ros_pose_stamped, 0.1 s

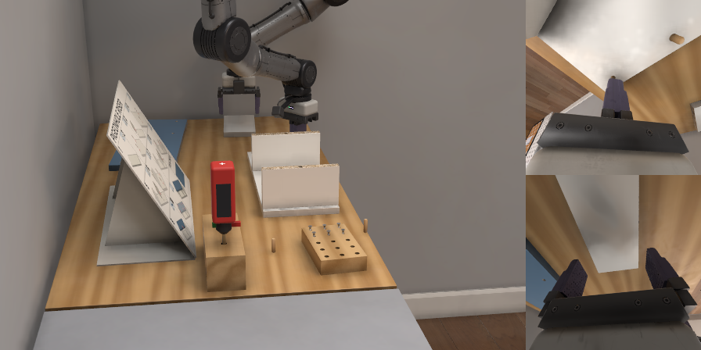R 345 -177 849, 1 0 -100, -74 -67 -1, 94. L 64 -96 838, 0 0 -100, 100 -6 0, 0. Base. Camera -1131 1452 1477, 61 -71 -36, -76 -65 -1
right_pose: {position: {x: 0.3450, y: -0.1774, z: 0.8488}, orientation: {x: -0.915, y: 0.403, z: -0.002, w: 0.002}}
right_gripper: {position: 0.0936}
left_pose: {position: {x: 0.0643, y: -0.0964, z: 0.8384}, orientation: {x: -0.729, y: -0.684, z: 0.001, w: 0.000}}
left_gripper: {position: 0.0000}
base: {forward: 0.0000, left: 0.0000, turn_left: 0.000}

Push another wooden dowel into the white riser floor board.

left_pose: {position: {x: 0.0643, y: -0.0969, z: 0.8349}, orientation: {x: -0.729, y: -0.684, z: 0.002, w: -0.001}}
left_gripper: {position: 0.0002}
